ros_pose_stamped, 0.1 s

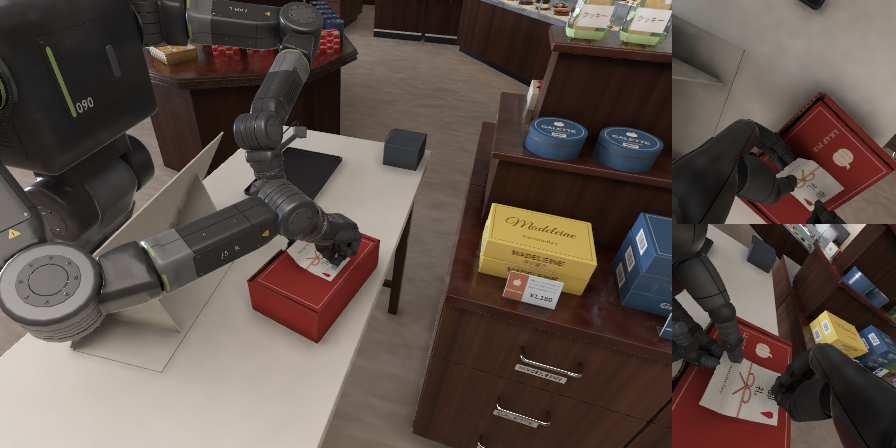R 492 10 911, 1 5 -100, 49 87 5, 0, tips 15 45 123, 23 50 125, 5 48 124, -10 43 56, -22 42 51. L 411 54 921, 72 -33 -61, 58 -21 79, 12, tips 15 -34 125, 24 -61 126, 7 -60 125, -10 -40 66, -21 -39 59. Base. Camera 667 -560 1470, -22 75 -62, 96 29 1
right_pose: {position: {x: 0.4922, y: 0.0102, z: 0.9110}, orientation: {x: -0.256, y: -0.966, z: -0.028, w: 0.002}}
right_gripper: {position: 0.0000}
right_thumb: {thumb_x: 0.0147, thumb_y: 0.0453, thumb_z: 0.1227}
right_index: {index_x: 0.0234, index_y: 0.0496, index_z: 0.1252}
right_middle: {middle_x: 0.0047, middle_y: 0.0478, middle_z: 0.1237}
right_ring: {ring_x: -0.0100, ring_y: 0.0426, ring_z: 0.0561}
right_little: {little_x: -0.0219, little_y: 0.0418, little_z: 0.0508}
left_pose: {position: {x: 0.4106, y: 0.0539, z: 0.9210}, orientation: {x: 0.743, y: 0.504, z: 0.228, w: 0.378}}
left_gripper: {position: 0.0116}
left_thumb: {thumb_x: 0.0146, thumb_y: -0.0336, thumb_z: 0.1249}
left_index: {index_x: 0.0240, index_y: -0.0606, index_z: 0.1256}
left_middle: {middle_x: 0.0066, middle_y: -0.0599, middle_z: 0.1253}
left_ring: {ring_x: -0.0097, ring_y: -0.0402, ring_z: 0.0661}
left_little: {little_x: -0.0212, little_y: -0.0393, little_z: 0.0592}
base: {forward: 0.0000, left: 0.0000, turn_left: 0.000}

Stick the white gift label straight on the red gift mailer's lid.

right_pose: {position: {x: 0.4931, y: 0.0205, z: 0.9059}, orientation: {x: -0.256, y: -0.966, z: -0.028, w: 0.002}}
right_thumb: {thumb_x: 0.0177, thumb_y: 0.0615, thumb_z: 0.1155}
right_index: {index_x: 0.0208, index_y: 0.0400, index_z: 0.1212}
right_middle: {middle_x: 0.0050, middle_y: 0.0406, middle_z: 0.1195}
right_ring: {ring_x: -0.0101, ring_y: 0.0428, ring_z: 0.0560}
right_little: {little_x: -0.0214, little_y: 0.0415, little_z: 0.0513}
left_pose: {position: {x: 0.4106, y: 0.0537, z: 0.9210}, orientation: {x: 0.743, y: 0.504, z: 0.228, w: 0.377}}
left_gripper: {position: 0.0118}
left_thumb: {thumb_x: 0.0145, thumb_y: -0.0335, thumb_z: 0.1249}
left_index: {index_x: 0.0241, index_y: -0.0607, index_z: 0.1257}
left_middle: {middle_x: 0.0069, middle_y: -0.0599, middle_z: 0.1253}
left_ring: {ring_x: -0.0097, ring_y: -0.0403, ring_z: 0.0662}
left_little: {little_x: -0.0211, little_y: -0.0393, little_z: 0.0592}
